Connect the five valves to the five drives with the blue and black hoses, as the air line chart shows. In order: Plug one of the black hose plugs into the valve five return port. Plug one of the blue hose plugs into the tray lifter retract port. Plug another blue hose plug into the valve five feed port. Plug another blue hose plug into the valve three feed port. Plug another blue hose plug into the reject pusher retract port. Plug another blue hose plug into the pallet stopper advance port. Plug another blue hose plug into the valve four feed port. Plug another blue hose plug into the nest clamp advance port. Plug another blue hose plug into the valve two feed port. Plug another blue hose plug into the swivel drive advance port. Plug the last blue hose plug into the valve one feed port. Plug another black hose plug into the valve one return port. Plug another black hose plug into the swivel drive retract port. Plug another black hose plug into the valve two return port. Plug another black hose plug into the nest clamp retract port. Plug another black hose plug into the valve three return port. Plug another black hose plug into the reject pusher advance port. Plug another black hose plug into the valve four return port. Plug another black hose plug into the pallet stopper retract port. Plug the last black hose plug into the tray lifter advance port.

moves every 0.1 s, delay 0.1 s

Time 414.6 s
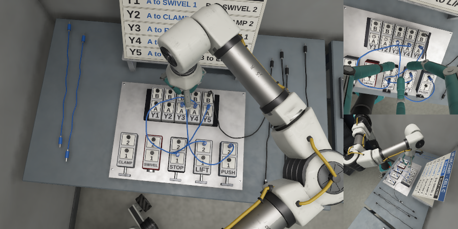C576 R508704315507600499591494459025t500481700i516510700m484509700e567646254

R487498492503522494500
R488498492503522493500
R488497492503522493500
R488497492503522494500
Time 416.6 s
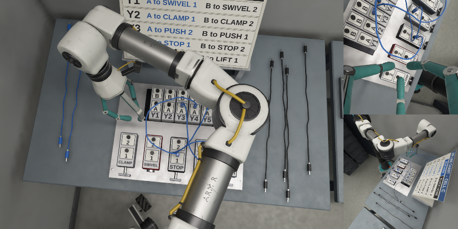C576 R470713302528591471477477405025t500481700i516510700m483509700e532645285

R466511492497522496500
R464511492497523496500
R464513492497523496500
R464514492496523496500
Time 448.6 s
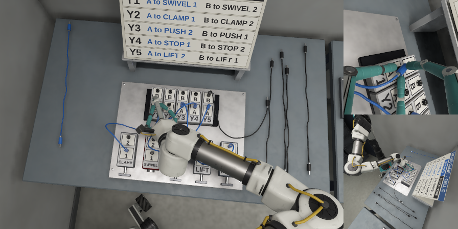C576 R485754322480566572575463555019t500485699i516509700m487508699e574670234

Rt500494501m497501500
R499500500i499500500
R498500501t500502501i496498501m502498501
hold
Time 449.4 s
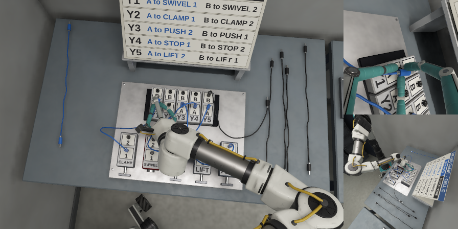C576 R485754323480566572575463555013t500488700i511506700m488508700e574670235

R499495500t500517493i478488490m521487490
R499491500t500518493i477489490m523488490
R500488501499501500500t500513495i484493493m520490492
R499487503497502500500t500506498i492496497m510495496
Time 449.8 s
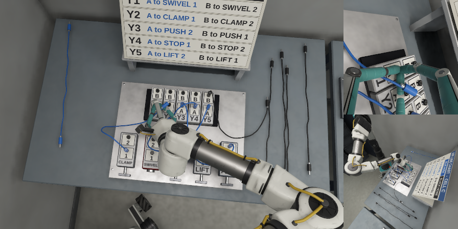C576 R486754322480567572575463555000t500494697i503501697m494503698e574670234

R500489502493504498500t500505499i492497497m507496497
R501488501488506497500t500506498i491496496m508495496e494474527
R501485502485508497500t500500502i498500502m501500502e491468534
R500485503483509497500t500501502e488468534
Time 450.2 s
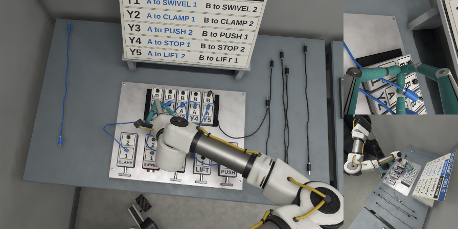C576 R486750323484571568576466555000t500494698i505502698m495503698e574665239

R500485503483509497500t500502501i497499501m502499501e487473530
R501485503484510498500t500506500i494497500m505497500
R503488502484510499500t500506499i493497499m506497499
R504491502484511500500t500507499m507496499
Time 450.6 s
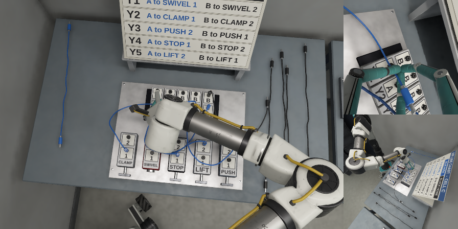C576 R487746323493584554581473552000t500494700i505503701m494503701e569655250

R505493502485512501500t500509497i489494495m510494496
R505494501485512502500t500515494i481489491m518489492
R505494502486513503500t500521491i473484486m525485487
R505495501486513503500t500520491m525485487
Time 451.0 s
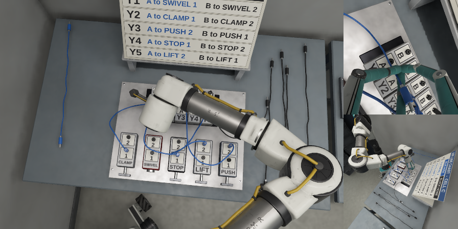C576 R489745323498592538588483545000t500496701i504503701m495503701e566652255

R505495501486513503500
R506495501485512502500
R506495502485512502500
R506495502485512502500
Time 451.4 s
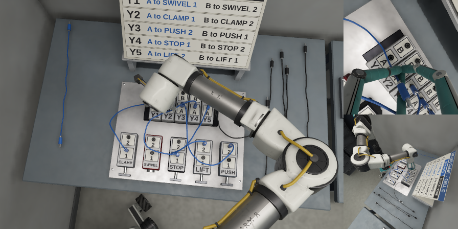C576 R491744323500597522594493533000t500497700i504503701m496504701e563650259

R506495502486513503500
R506495502486513503500
R507496502486513503500
R507498502486512502500e489499512
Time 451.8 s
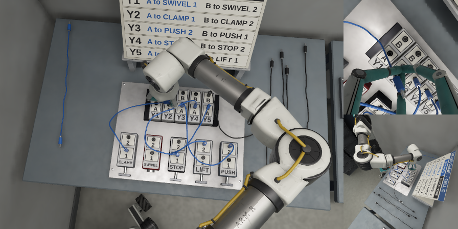C576 R493743323499600505598500519000t500497700i504503701m496504701e560648263

R506501502487512502500
R506503501488511502500
R505504500490509502500
R504505500492507501500
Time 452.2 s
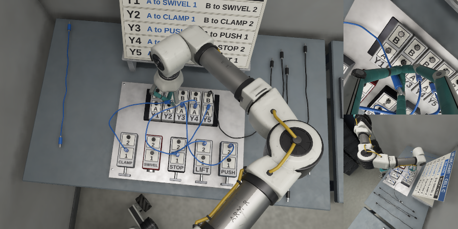C576 R495743323496599489600505504000t500497700i504503701m496504701e556647267

R502504499495505501500
hold
hold
hold
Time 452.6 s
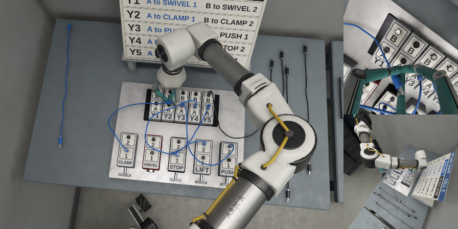C576 R496745323494598482600506497000t500497700i504503701m496504701e554647269

R500498498500500500500
hold
R496498500500499500500
R491498501500496500500
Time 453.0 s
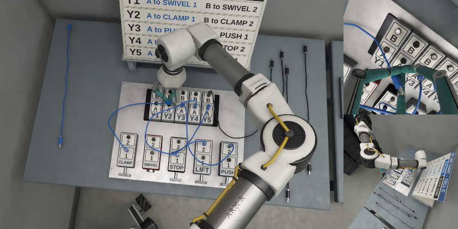C576 R496745323493598482600506497000t500497700i504503701m496504701e554647269

R483499504500492500500
R475499507500488500500
R470499509500486500500
R468499509501486500500
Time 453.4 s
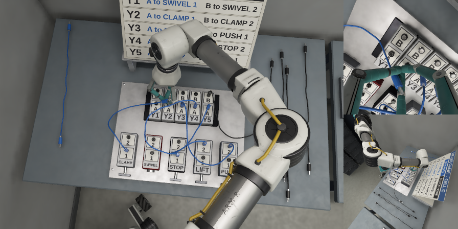C576 R492745325495598481600506505000t500497700i504503701m496504701e550645273

R469500508503486500500
R472502506506487500500
R475505504509488500500
R477507503511490500500t500500499i498498498m501499499
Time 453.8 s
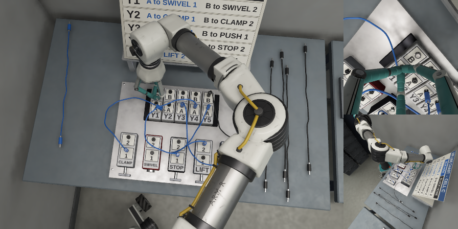C576 R482746328498599483598506521000t500498700i504503701m496502701e541643279

R478508502512491500500t500500499
R478508503513491500500t500505498i491495495m508495496
R478509503513490499500t500519492i475485487m524486487
R478509504513490499500
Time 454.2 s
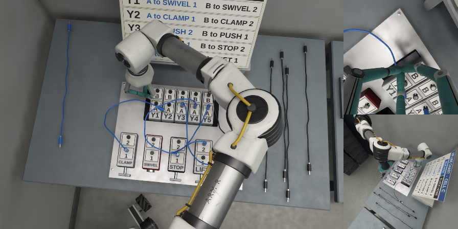C576 R474749331500600496594502533000t500496699i505503701m495503701e539643281

R478510504513491500500i476486488m523487488
R479510504513491500500t500517493
R479509503513491500500
R479508503513491500500
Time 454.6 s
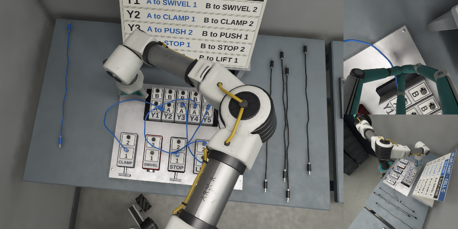C576 R467753334500599511590495543000t500498699i505504700m497502700e535642283

R478508503513491500500
R478509503513490500500
R478509505512490500500
R477509507511490500500
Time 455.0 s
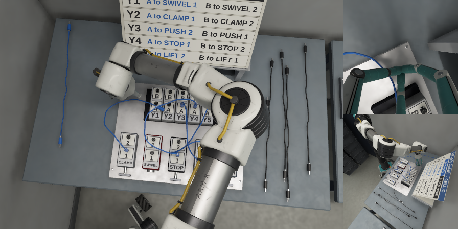C576 R459756336498597526585488551000t500498699i505504700m497502700e531642285

R475508509510490501500
R472508511508490501500
R473507512507490501500
R474506511506491501500
